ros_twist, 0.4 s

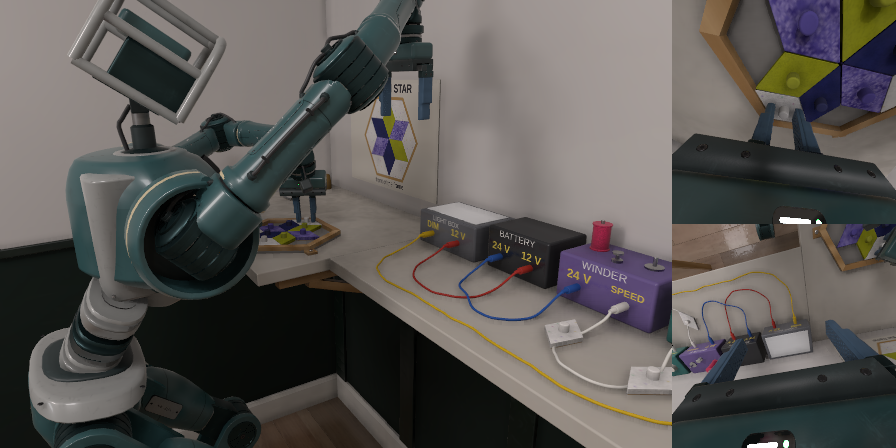R 488 -110 298, 0 0 -100, 0 100 0, 110. L 412 193 29, 15 23 -96, -84 54 0, 26. Base. Camera -94 -894 373, 46 84 -29, 87 -49 -3

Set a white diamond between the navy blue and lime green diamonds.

right_twist: {linear: {x: 0.000, y: 0.000, z: 0.000}, angular: {x: 0.00, y: 0.00, z: 0.00}}
right_gripper: {position: 0.110}
left_twist: {linear: {x: 0.008, y: 0.026, z: 0.063}, angular: {x: -0.03, y: 0.00, z: 0.02}}
left_gripper: {position: 0.026}
cmd_vel: {linear: {x: 0.000, y: 0.000}, angular: {z: 0.000}}
